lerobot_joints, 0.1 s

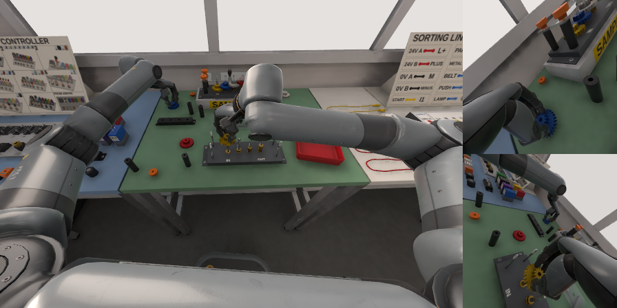R joints 71 52 -61 130 59 -73 53, 480 40 902, -1 0 -100, 76 65 -1, 20, tips 17 28 123, 25 65 124, 6 66 125, -14 43 57. L joints 61 49 -43 59 70 -59 -1, 770 329 824, 0 0 -100, -96 29 0, 19, tips 17 -29 123, 25 -65 125, 6 -64 124, -13 -40 61. Torso joints 502. Base. Camera 126 4 1251, 62 4 -78, 6 -100 0
{"right_j1.pos": 70.5, "right_j2.pos": 51.9, "right_j3.pos": -61.5, "right_j4.pos": 129.8, "right_j5.pos": 59.2, "right_j6.pos": -72.8, "right_j7.pos": 53.3, "right_grip.pos": 21, "right_thumb_x.pos": 16.8, "right_thumb_y.pos": 28.4, "right_thumb_z.pos": 123.3, "right_index_x.pos": 25.2, "right_index_y.pos": 65.0, "right_index_z.pos": 124.5, "right_middle_x.pos": 5.6, "right_middle_y.pos": 65.8, "right_middle_z.pos": 124.6, "right_ring_x.pos": -13.6, "right_ring_y.pos": 43.1, "right_ring_z.pos": 56.8, "left_j1.pos": 60.6, "left_j2.pos": 49.0, "left_j3.pos": -43.0, "left_j4.pos": 59.1, "left_j5.pos": 70.3, "left_j6.pos": -58.9, "left_j7.pos": -1.1, "left_grip.pos": 20, "left_thumb_x.pos": 16.7, "left_thumb_y.pos": -28.6, "left_thumb_z.pos": 123.3, "left_index_x.pos": 25.1, "left_index_y.pos": -64.5, "left_index_z.pos": 124.7, "left_middle_x.pos": 5.6, "left_middle_y.pos": -64.4, "left_middle_z.pos": 124.0, "left_ring_x.pos": -13.2, "left_ring_y.pos": -40.2, "left_ring_z.pos": 60.9, "t1.pos": 502.3, "forward.pos": 0.0, "left.pos": 0.0, "turn_left.pos": 0.0}

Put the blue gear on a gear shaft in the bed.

{"right_j1.pos": 69.7, "right_j2.pos": 51.7, "right_j3.pos": -62.3, "right_j4.pos": 129.8, "right_j5.pos": 57.9, "right_j6.pos": -72.3, "right_j7.pos": 53.4, "right_grip.pos": 6, "right_thumb_x.pos": 17.8, "right_thumb_y.pos": 36.5, "right_thumb_z.pos": 121.7, "right_index_x.pos": 25.2, "right_index_y.pos": 63.0, "right_index_z.pos": 124.0, "right_middle_x.pos": 5.6, "right_middle_y.pos": 61.0, "right_middle_z.pos": 122.8, "right_ring_x.pos": -13.5, "right_ring_y.pos": 43.2, "right_ring_z.pos": 56.8, "left_j1.pos": 60.6, "left_j2.pos": 49.0, "left_j3.pos": -43.0, "left_j4.pos": 59.1, "left_j5.pos": 70.2, "left_j6.pos": -58.8, "left_j7.pos": -1.1, "left_grip.pos": 5, "left_thumb_x.pos": 17.7, "left_thumb_y.pos": -34.6, "left_thumb_z.pos": 122.3, "left_index_x.pos": 25.1, "left_index_y.pos": -60.5, "left_index_z.pos": 123.7, "left_middle_x.pos": 5.6, "left_middle_y.pos": -61.4, "left_middle_z.pos": 123.0, "left_ring_x.pos": -13.2, "left_ring_y.pos": -40.2, "left_ring_z.pos": 57.9, "t1.pos": 502.2, "forward.pos": 0.0, "left.pos": 0.0, "turn_left.pos": 0.0}
